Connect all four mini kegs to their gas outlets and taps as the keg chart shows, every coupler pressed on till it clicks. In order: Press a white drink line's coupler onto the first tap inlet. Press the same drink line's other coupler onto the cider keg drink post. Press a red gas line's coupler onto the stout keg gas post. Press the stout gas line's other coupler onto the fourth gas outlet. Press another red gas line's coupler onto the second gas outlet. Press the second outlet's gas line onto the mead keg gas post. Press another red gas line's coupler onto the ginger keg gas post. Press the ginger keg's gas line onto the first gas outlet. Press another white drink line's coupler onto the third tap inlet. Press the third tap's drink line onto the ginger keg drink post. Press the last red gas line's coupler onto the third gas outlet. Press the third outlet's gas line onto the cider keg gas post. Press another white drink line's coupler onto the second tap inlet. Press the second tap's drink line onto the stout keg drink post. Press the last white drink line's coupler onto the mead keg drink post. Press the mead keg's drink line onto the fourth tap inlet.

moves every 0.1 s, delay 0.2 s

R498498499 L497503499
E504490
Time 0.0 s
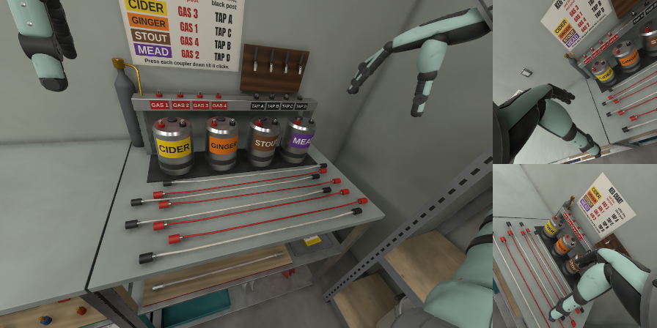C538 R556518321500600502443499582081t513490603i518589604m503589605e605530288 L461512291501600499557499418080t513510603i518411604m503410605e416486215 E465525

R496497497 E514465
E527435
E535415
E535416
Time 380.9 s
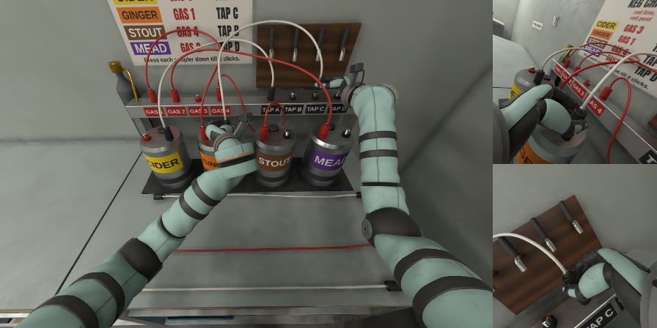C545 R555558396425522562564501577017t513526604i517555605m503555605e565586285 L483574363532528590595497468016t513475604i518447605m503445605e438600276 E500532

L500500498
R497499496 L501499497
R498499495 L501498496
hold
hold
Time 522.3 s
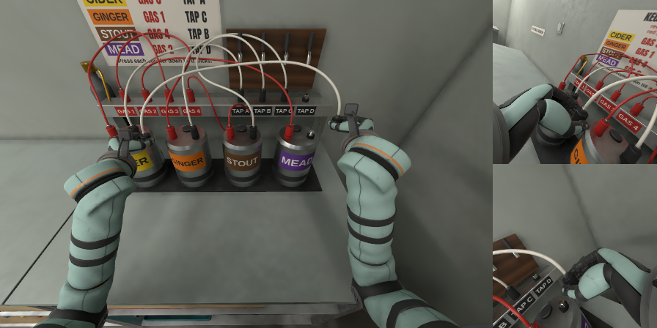C544 R553560347468532589594499534018t513524604i517554605m504554605e566611269 L433571344537533587592499461017t514476604i518446605m504446605e417615258 E500532

Lt500487496
hold
hold
hold
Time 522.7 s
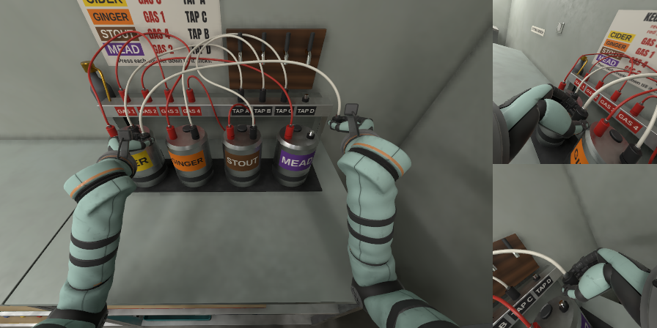C544 R553560347468532589594499534018t513524604i517554605m504554605e566611269 L433571344537533587592499461017t514476604i518446605m504446605e417615258 E500532

R500497504501500500500 L502498499
R501496511502500500500 L504497499
R502495519503499501500 L507495499
R502494525504499501500 L509494499
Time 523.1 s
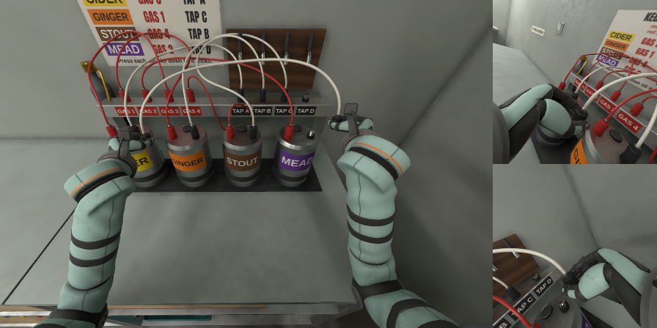C544 R553559349468531589594499534018t513524604i517554605m504554605e567610270 L434571344537533587592499461017t514476604i518446605m504446605e418615259 E500532

R502494530504499501500t500511497i500493498e514487511 L510494498
R500495533505498501500t500512497m499496499 L510494498
R500496533505498502500t501513496i500492497 L509493499
R500497532505499502500t501513497i500492498e509486511 L509493500
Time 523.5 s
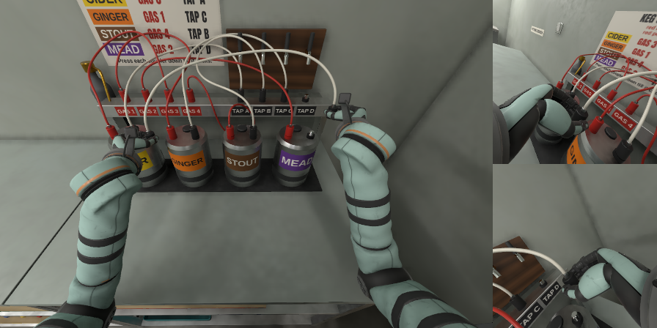C544 R554558362466526590593498536018t513524604i517554605m504554605e571605275 L438569344537533587592499461017t514476604i518446605m504446605e422615261 E500532

R499498532506499501500 L509494500
R498498532506498501500 L508494499
R497498531505498501500 L508494499501501500500
R496499530504499501500 L507494499501502500500
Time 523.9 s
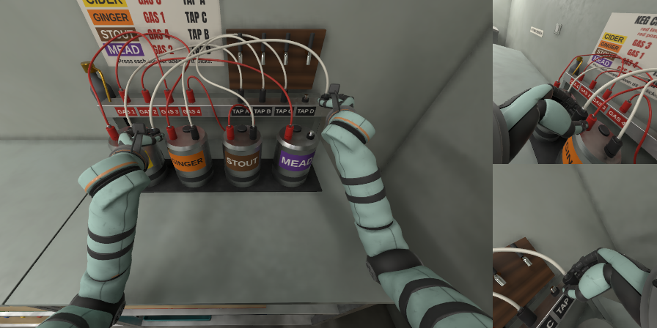C544 R553557377464519591593497537017t512524604i518554605m503554605e574599280 L442567344537533587592499461017t514476604i518446605m504446605e426614264 E500532

R496501530503499501500e498483514 L506494499501503500500t499487497
R495502530 L506494499501503500500e496497505
R495502526 L506494500501503500500
R494502521 L504494500501503501500
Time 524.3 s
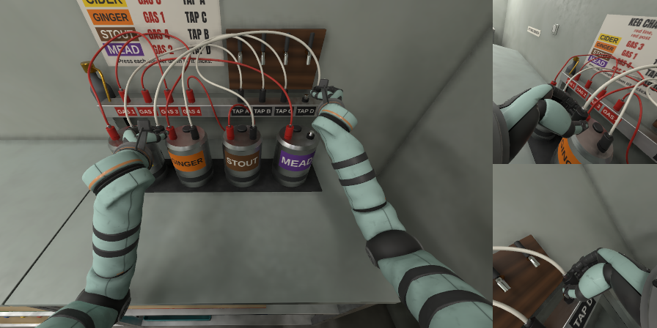C544 R551558391462514591592496539017t512524604i518554605m503554605e572592286 L445565344540532586591500458017t513476604i518446605m504446605e426613265 E500532

R495501514 L503496499
R496500508 L502497499500502500500
R498499503t502511497i500493498 L502497499
Rt501509498i500494498m501497499
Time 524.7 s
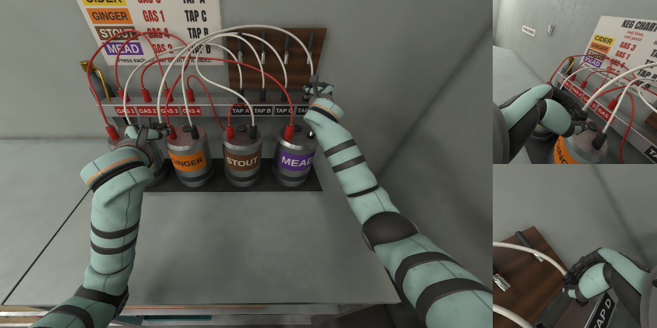C544 R549559400462513591592496539017t512524604i518554605m503554605e569587289 L447563345542532585589501455017t512476605i518446605m504446605e426612266 E500532

R500498499
hold
hold
Lt501486496
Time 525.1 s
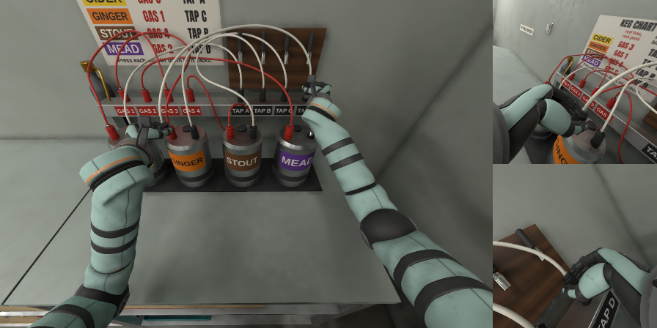C544 R549559401462513591592496539018t512524605i518553605m503554605e569587289 L447563345543532584589501454017t512476605i518446605m504446605e426612266 E500532

hold
R501497498 L500497498
R501496498 L501496498
R502496498 L502495498
R502496498
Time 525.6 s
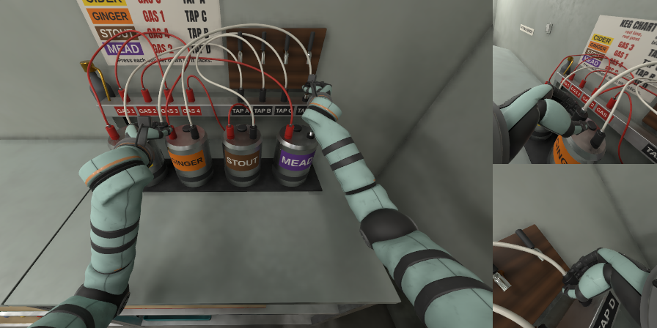C544 R549559401462514591592496539018t512524605i518553605m504554605e569587289 L447563344543532584589501454017t512476605i518446605m504446605e426612267 E500532

hold
R500498498
Rt502510497 L500498499
hold
R499499498
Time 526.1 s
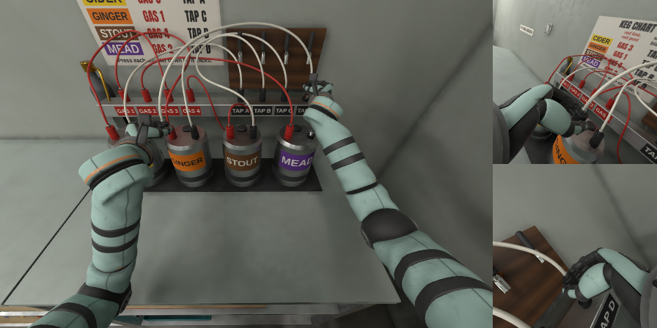C544 R550558400462513591592496539018t512524605i518553605m504554605e569587289 L448562344543532584589501454017t512476605i518446605m504446605e427612267 E500532

R499501498499500501500
R499502499498500501500
R499502499498500501500
R500503499
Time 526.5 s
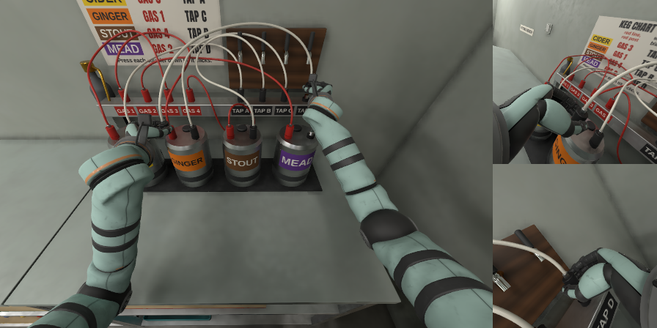C544 R549560400462515591592498539018t513524604i518554605m504554605e569587289 L448562344543532584589501454017t512476605i518446605m504446605e427612267 E500532

R500503498
R500503498
R501503499
R501502499
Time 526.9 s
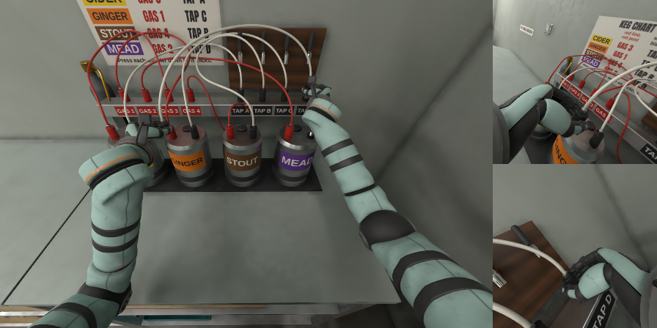C544 R549562400462515591592499539018t513524604i518554605m504554605e568588289 L448562344543532584589501454017t512476605i518446605m504446605e427612267 E500532

R501502499
R501503499 Lt502486496i500507498
R501504499t500511497i499493498m500496499
R500498499t500512497i499492498
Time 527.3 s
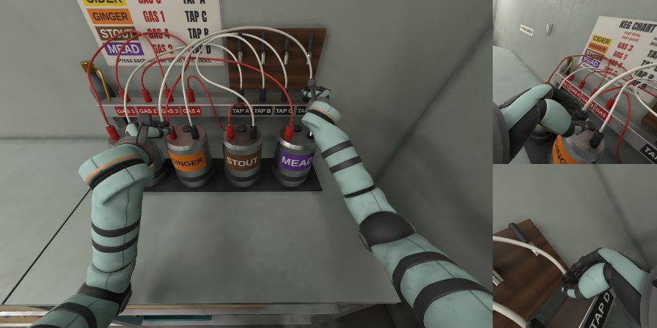C544 R549563401461515591592499539018t515524604i518554605m504554605e569589289 L448562345543532584589501454017t513476605i518446605m504446605e427612267 E500532

Rt499513496i499491497
hold
hold
hold
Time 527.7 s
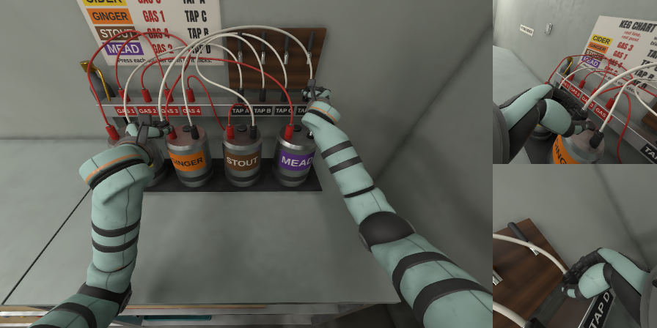C544 R549563401462515591592499539017t514524604i518554605m504554605e568589289 L448562344543532584589501454017t513476605i518446605m504446605e427612267 E500532

hold
Rt500514495i499491497m500495498
Rt501522492i499486495m500493497
R500499498t501523491i499485494m500492497
R500500498
R500501498t501524491i500484494
R500503498t502527489i500481493m501491497
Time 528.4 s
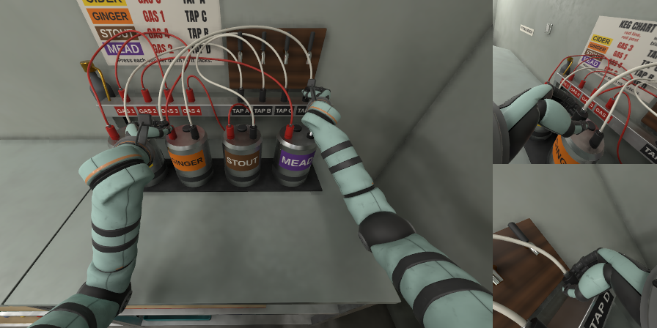C544 R549563401462515591592499539016t514525604i517554605m503554605e568589288 L448562344543532584589501454017t513476605i518446605m504446605e427612267 E500532

R500504499t502530486i500480491m501489495
R500504499t502531485i499478491
R501505499i497479491m500488495
R501506499
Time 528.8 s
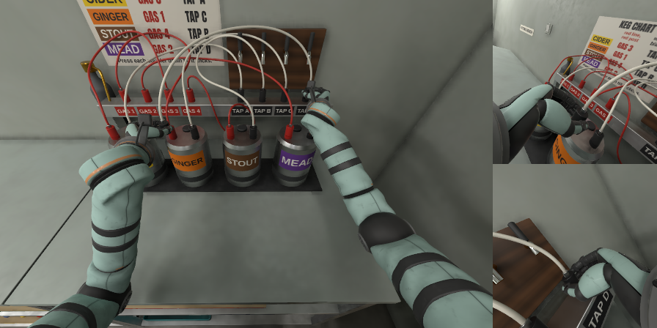C544 R549564401461515591592499539016t515526604i521553605m504554605e568589289 L448562345543532584589501454017t513476605i518446605m504446605e427612268 E500532

R500507499i501477490
R500507499
R500508500
R501507500t499531485i494479491
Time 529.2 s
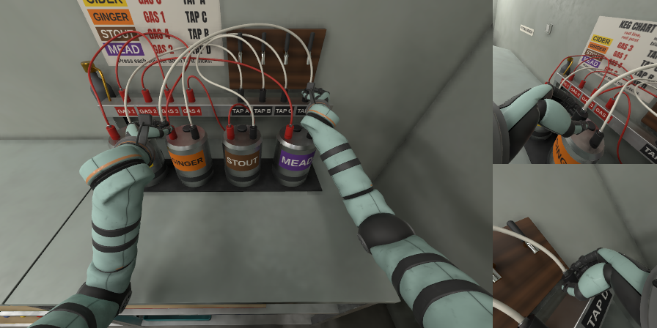C544 R549565401462515591592498539016t516526604i522553605m504554605e568590288 L448562345543532584589501454017t513476605i518446605m504446605e427612268 E500532

R501507499
R501507499
R501508499
R500508499
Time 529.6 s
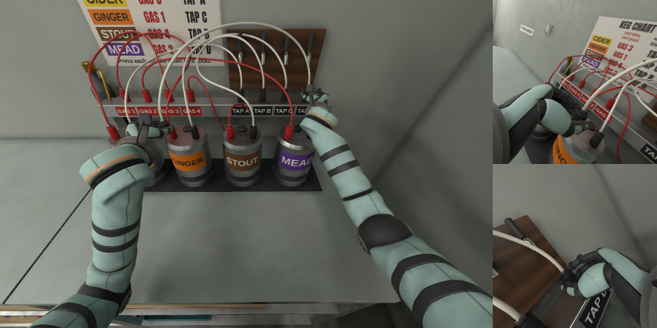C544 R549566401461514591592499539016t518526604i526553605m504554605e568590288 L448562345543532584589501454017t513476605i518446605m504446605e427612268 E500532

R500509500t499532484i490482492
R501510500
R501511500
R501500501500500500500t496529485i495478490
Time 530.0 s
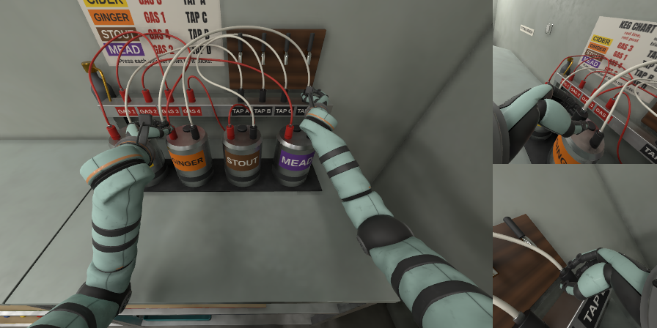C544 R549567401461514591592499539014t521527604i524555606m504552605e568591289 L448562345543532584589501454017t513476605i518446605m504446605e427612268 E500532

R502500500
hold
Rt497531484i490481492m500491496
hold
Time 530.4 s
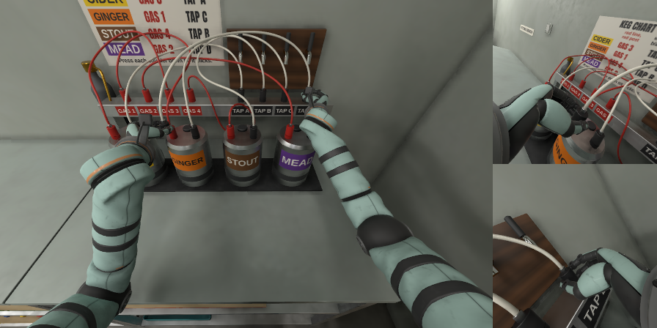C544 R549567401461514591592498539013t521526604i527552605m504551604e568590288 L448562345543532584589501454017t513476605i518446605m504446605e427612267 E500532

hold
L501499499
R502502498499500500500
R503502497t500529486i502479491m501489495
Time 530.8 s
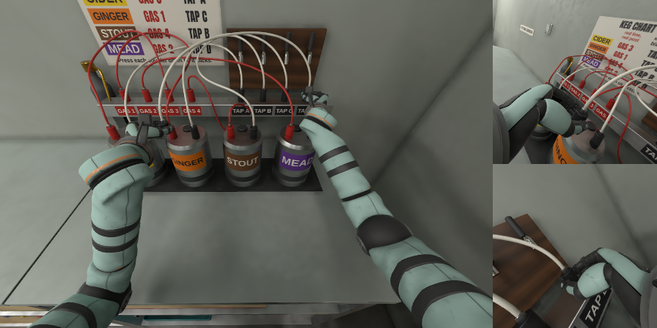C544 R549567401461514591592498539013t519528603i515554605m503553605e568590288 L448562345543532584589501454017t513476605i518446605m504446605e427612267 E500532

R503501496
R503499496
R503497497
R503496496i493482492
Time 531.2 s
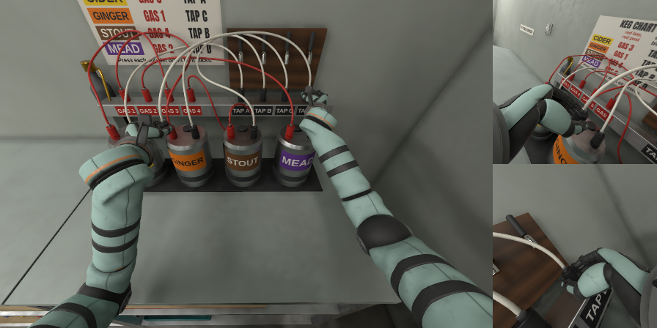C544 R549567401461515591592498540012t520529603i524553605m504552605e568590287 L448562344543532584589501454017t513476605i518446605m504446605e427612267 E500532

R502495496
R502495496
R503494496
Rt501529485i495481492m500493496
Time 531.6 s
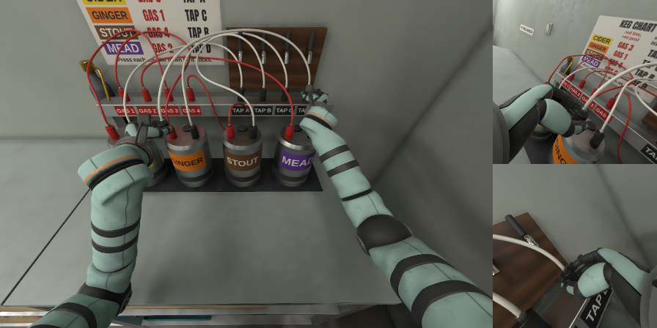C545 R548566401461515591592498540011t518529603i522552605m504551604e568590287 L448562344543532584589501454017t513476605i518446605m504446605e427612267 E500532

hold
hold
Rt503529485m501493497
hold
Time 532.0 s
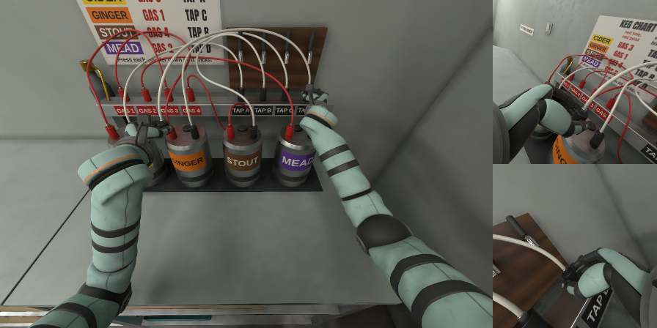C545 R548566401461515591592498540010t518529603i521552605m503550604e568590287 L448562344543532584589501454017t513476605i518446605m504446605e427612266 E500532

hold
hold
hold
hold
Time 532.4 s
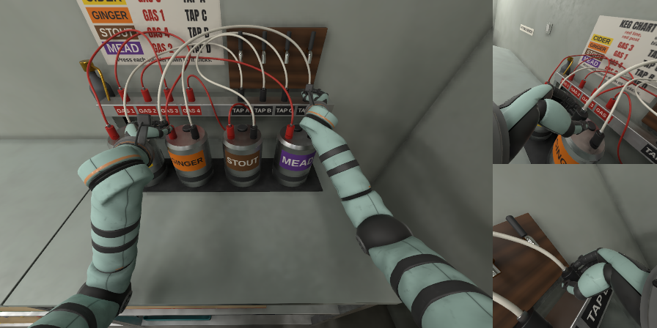C545 R548566400461515591592498540011t519529603i521552605m504550604e568590287 L448562344543532584589501454017t513476605i518446605m504446605e427612266 E500532

hold
Rt503529485m500493497
hold
hold
